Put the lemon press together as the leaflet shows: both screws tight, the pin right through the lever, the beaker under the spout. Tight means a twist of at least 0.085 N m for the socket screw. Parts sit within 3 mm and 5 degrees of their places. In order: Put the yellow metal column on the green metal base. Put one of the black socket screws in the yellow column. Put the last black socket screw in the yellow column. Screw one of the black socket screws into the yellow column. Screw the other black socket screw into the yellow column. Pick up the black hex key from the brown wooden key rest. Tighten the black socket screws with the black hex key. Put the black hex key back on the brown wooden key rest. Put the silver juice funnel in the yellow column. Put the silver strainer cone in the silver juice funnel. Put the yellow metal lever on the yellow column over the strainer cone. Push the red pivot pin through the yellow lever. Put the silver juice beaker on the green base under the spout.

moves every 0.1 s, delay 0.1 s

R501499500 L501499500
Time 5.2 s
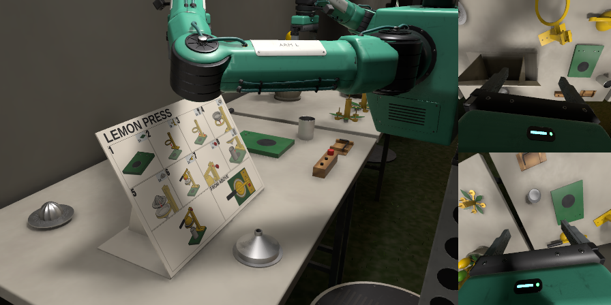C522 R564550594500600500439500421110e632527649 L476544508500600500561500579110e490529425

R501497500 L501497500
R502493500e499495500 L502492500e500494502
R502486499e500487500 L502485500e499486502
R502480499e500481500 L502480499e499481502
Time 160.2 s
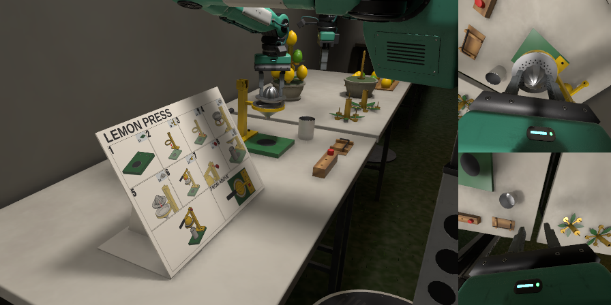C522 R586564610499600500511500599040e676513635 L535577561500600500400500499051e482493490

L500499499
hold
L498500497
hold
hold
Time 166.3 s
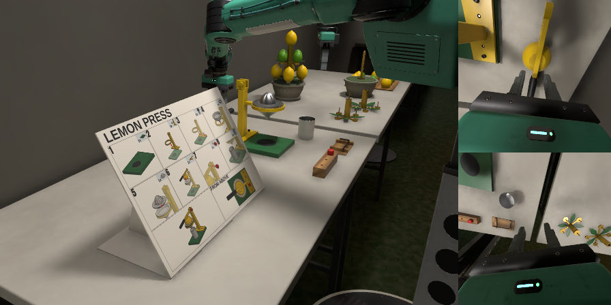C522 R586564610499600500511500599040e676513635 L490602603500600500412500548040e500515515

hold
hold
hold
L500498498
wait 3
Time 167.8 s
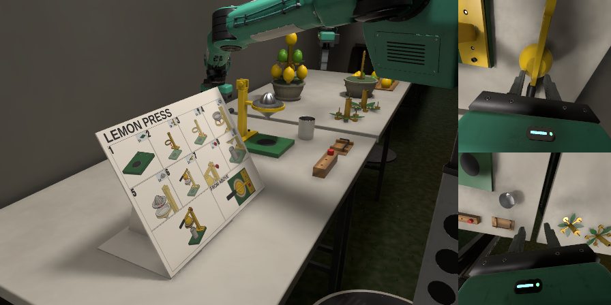C522 R586564610499600500511500599040e676513635 L489611603500600500412500547040e503521517

L500499498500500500460
hold
hold
hold
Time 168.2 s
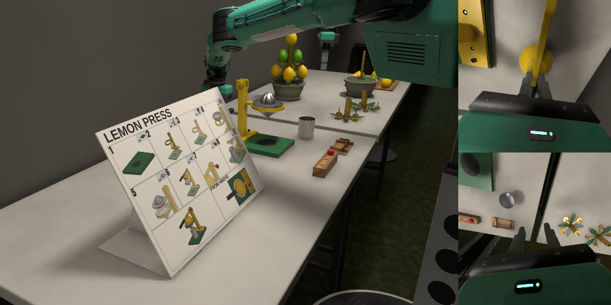C522 R586564610499600500511500599040e676513635 L489611603501600500412501547012e504521517

hold
hold
L500488498
L501477497
L503464498500503499500
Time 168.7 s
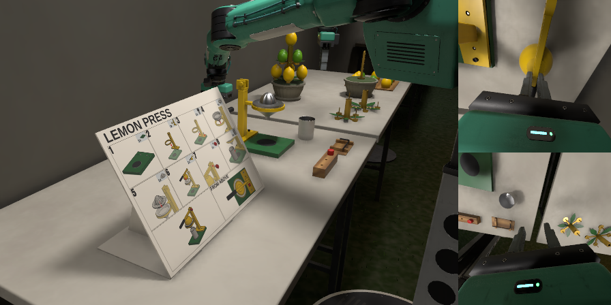C522 R586564610499600500511500599040e676513635 L489608603500600500412500547012e503520517

L507454499499507498500
L512444500498512497500
L517440499497517496500
L523437496497521494500
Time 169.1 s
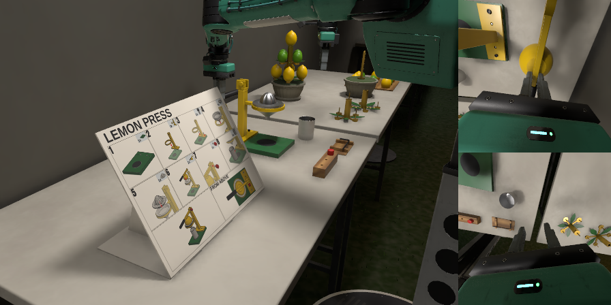C522 R586564610499600500511500599040e676513635 L493588603503600497419504559012e498510514

L529436493497523493500
L533439488497523492500
L536443483497523491500
L539449477498524490500e495477494
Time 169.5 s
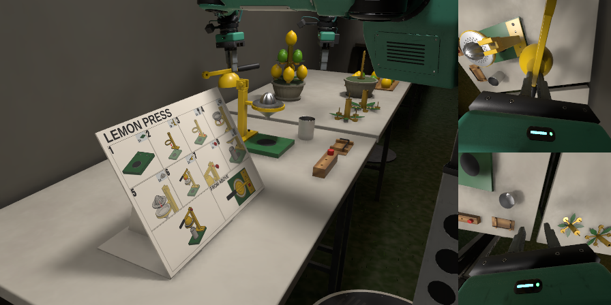C522 R586564610499600500511500599040e676513635 L506562600512599491444514582012e495497513

L542456471498525490500
L545467465498525489500
L548476460499525488500
L548489456500525487500
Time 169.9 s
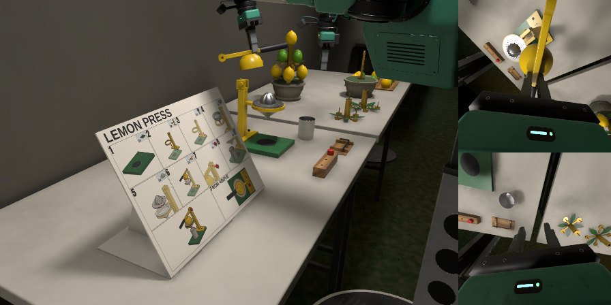C522 R586564610499600500511500599040e676513635 L525546588521596482481522596012e491489507

L548499454500525486500
L542507457500522487500
L533510465501518489500
L521511475501512492500e496513493
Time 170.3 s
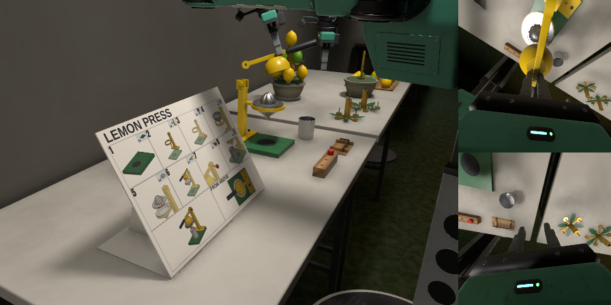C522 R586564610499600500511500599040e676513635 L544547570531592475519520596012e487494500

L509510485500507495500
L499510495
L492510502
L492505502
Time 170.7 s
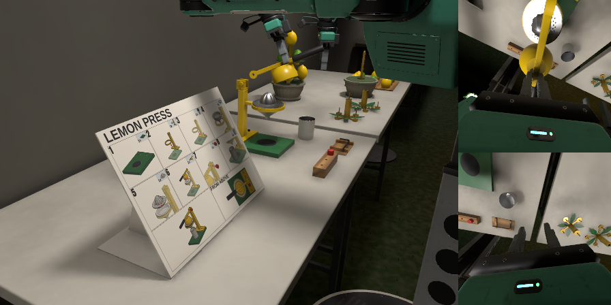C522 R586564610499600500511500599040e676513635 L546552565534590472529519594012e485499498

L497500500
hold
hold
hold
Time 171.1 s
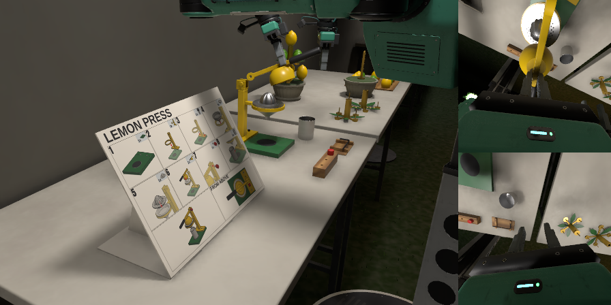C522 R586564610499600500511500599040e676513635 L545553566534590472529519594012e485500498

L500500497
L499502497500500501500
L498502498
L497501499
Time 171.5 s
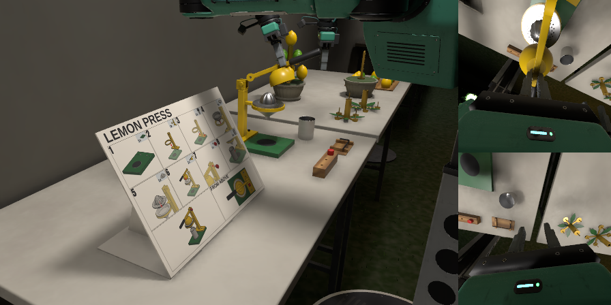C522 R586564610499600500511500599040e676513635 L545554566533590472528519594012e485500497

L499500500
L501499502
L501499500501501499500
L499498496503503498500
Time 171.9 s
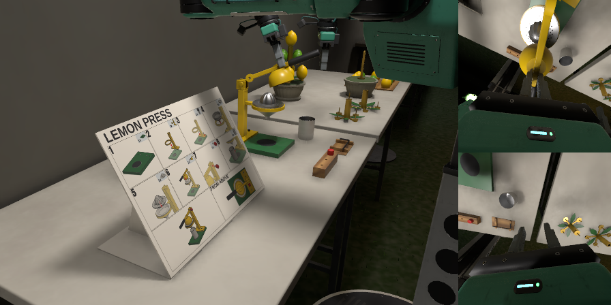C522 R586564610499600500511500599040e676513635 L544555567533590472528519594012e485500498

L498498494504505498500
L497498494503505498500
L498499495503504498500
L498499495503504498500
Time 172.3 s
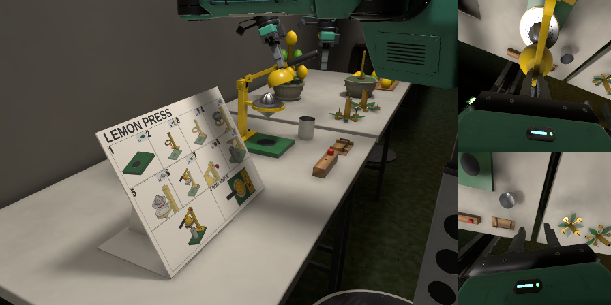C522 R586564610499600500511500599040e676513635 L543555564534591474534514593012e484501495

L498499495503504498500
L497499495503504498500
L497499495503504498500
L498499494503504498500
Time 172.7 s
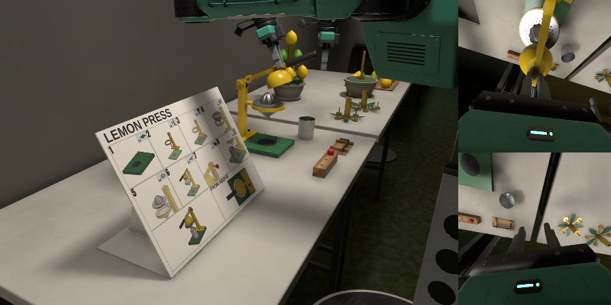C522 R586564610499600500511500599040e676513635 L542555563535591476539509592012e483502492

L498499494503504498500
L497499495502504499500
L496499495502504499500
L496499496502503498500
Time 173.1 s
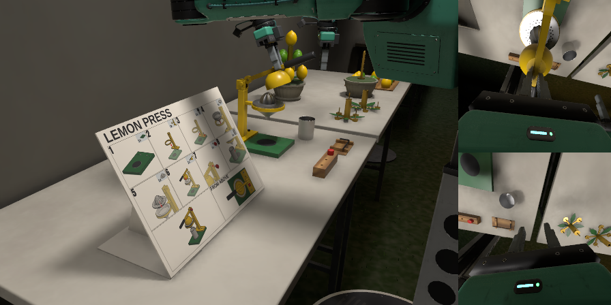C522 R586564610499600500511500599040e676513635 L541555561535591478545504589012e481503489

L496499496502503498500
L497499496502503499500
hold
L500499498
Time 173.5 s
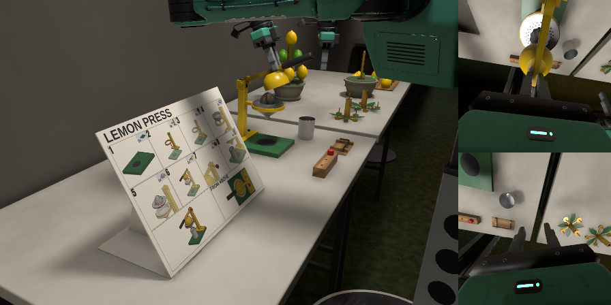C522 R586564610499600500511500599040e676513635 L539556560536591479549501587012e480504486

hold
hold
L498501499
L496504500501500502500
L496507500503500505500
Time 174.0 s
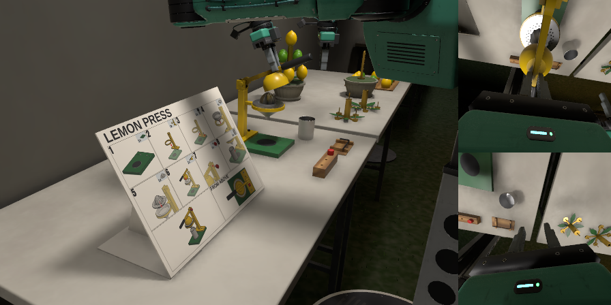C522 R586564610499600500511500599040e676513635 L538557560535592480549501587012e480504486

L498510500504500507500
L499512499505500509500
L501512498506500511500
L502512498507500511500
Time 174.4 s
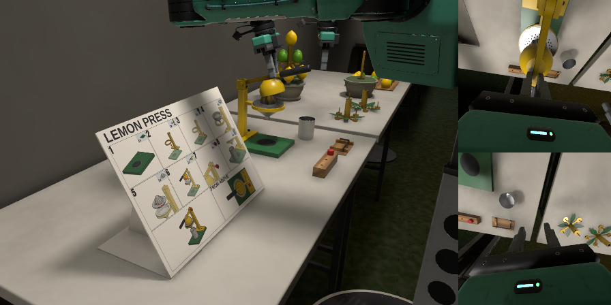C522 R586564610499600500511500599040e676513635 L537562560523596486549501587012e480504486

L502512498507500511500
L502510498506500510500e502496505
L502507498504500508500e501496504
L501502498502500504500e501497503
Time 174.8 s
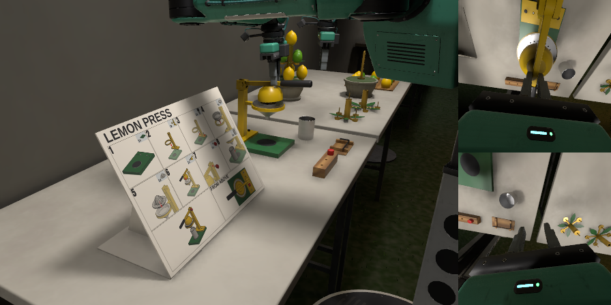C522 R586564610499600500511500599040e676513635 L538568560507600495549501587012e481503487

L501500498501500501500
L500498499
hold
hold
L499500499502500502500
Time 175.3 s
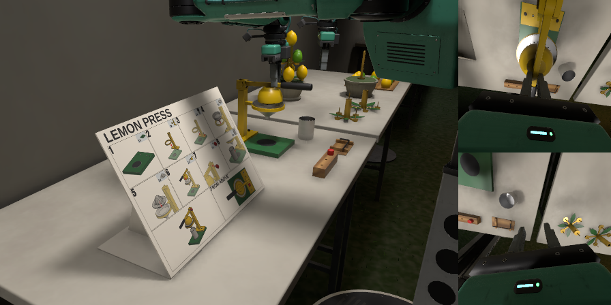C522 R586564610499600500511500599040e676513635 L538569560505600496549501587012e481502487

L498503500503499505500
L498503500503499505500
L499502499
L500502498500500501500
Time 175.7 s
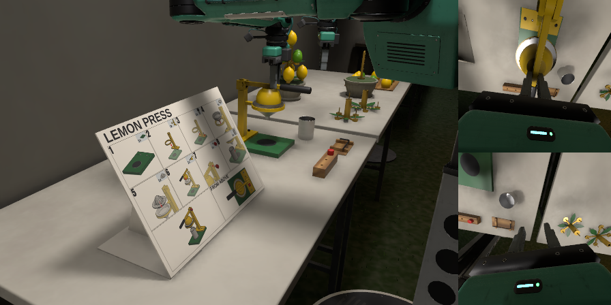C522 R586564610499600500511500599040e676513635 L537570560500600500548500588012e481502488

hold
L500498499
hold
hold
hold
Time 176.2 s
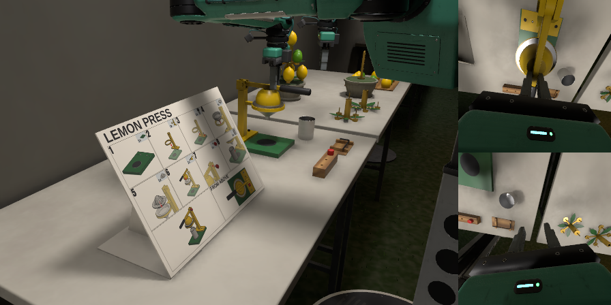C522 R586564610499600500511500599040e676513635 L537571560499600500548501588012e481502488

hold
hold
L500499498500500500516
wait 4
R497502491499501499500
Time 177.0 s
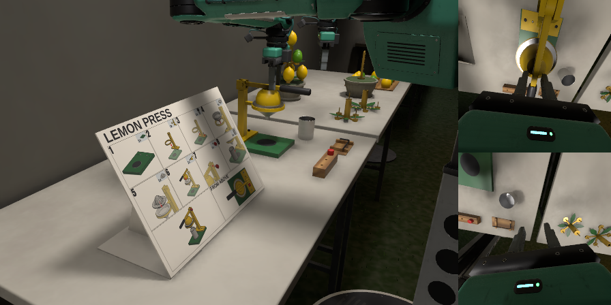C522 R586564610499600500511500599040e676513635 L537571560499600500548501588028e481502488

R493505480497503497505
R489510467496504496500 L500493499
R485515454495504496497 L499484498
R486518443495504496500 L495483495
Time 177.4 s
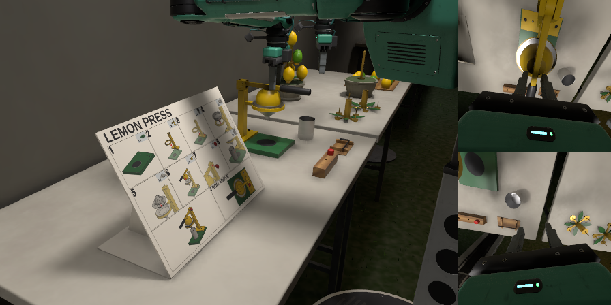C522 R583566602503600496514503599045e669516635 L537570560499600499548501588028e481502488

R489519438497503497500 L490489490
R492520438 L480496482
R495520438 L468500474
R498522437501500501500 L461502467
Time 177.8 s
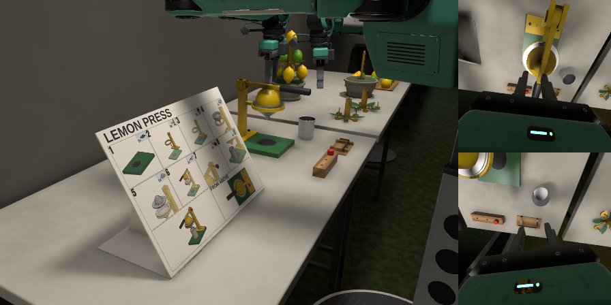C522 R578575577507599491519507598042e652525632 L532565556499600500548501588028e478499482

R499522439502499502500e462524482 L458503463
R502524440502498502500e462525479 L457505461
R505527441503497503500 L456506461500500500500
R506532447504497504500 L456506459
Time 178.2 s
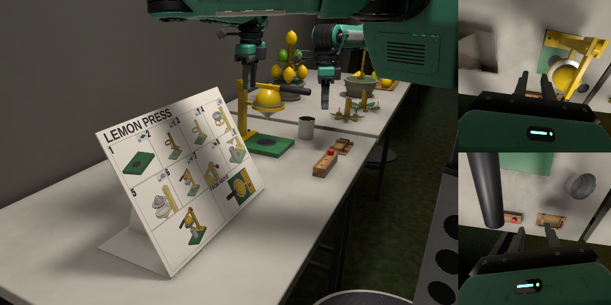C522 R578586550505600494517505598042e635537624 L514567541499600500548500588028e474499458

R506535457504497504500 L458505459500500500500e502496445
R505534472503498503500 L461504461
R503528489 L463502465
R502517498 L470502473
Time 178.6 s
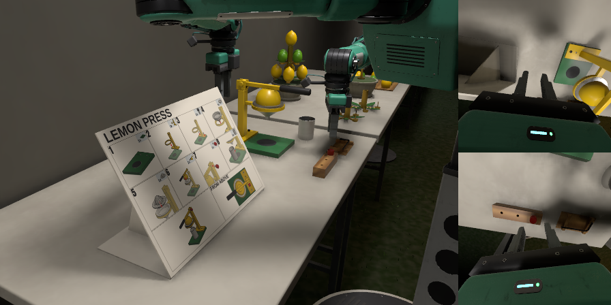C522 R580601531500600500513500599042e624550612 L495569523500600500548500588028e475498433

R502507501 L480502482
L490501490500500500500
L498500496
hold
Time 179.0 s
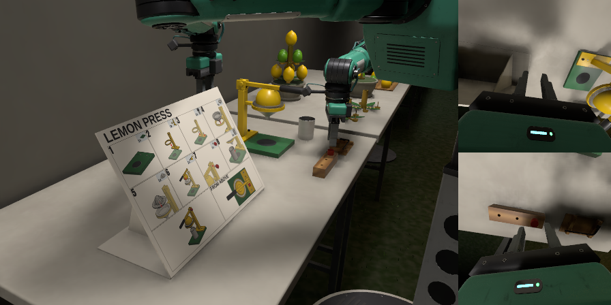C522 R580606530500600500513500599042e625552611 L485571514500600500548500588028e477499422

hold
hold
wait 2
R501499500 L503498502
hold
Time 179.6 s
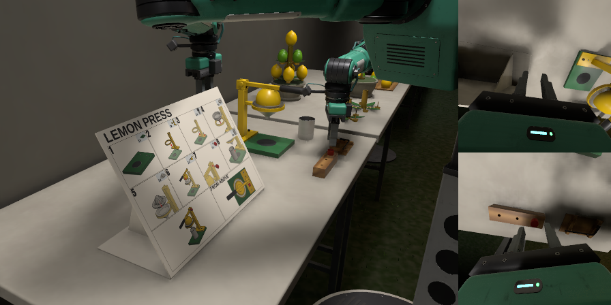C522 R580605530500600500513500599042e625552611 L485571513500600500548500588028e478499422

L502499501
hold
hold
R501505499e502498498 Le499496503
R501511499
